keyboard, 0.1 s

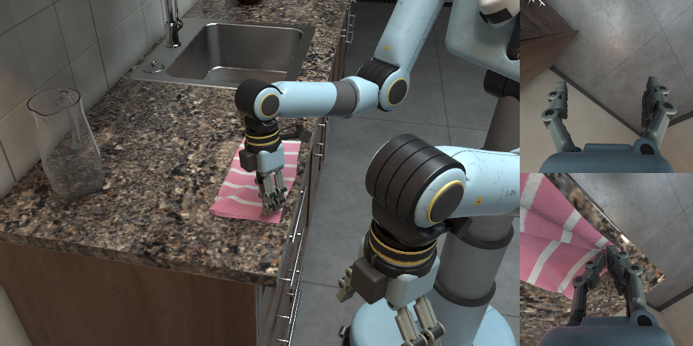R 12 656 756, 9 99 -12, 54 -15 -83, 3. L 134 503 348, 0 100 0, 53 0 -85, 104. Camera 677, -1 60 80, 100 1 0

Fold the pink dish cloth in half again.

R> w1 z31
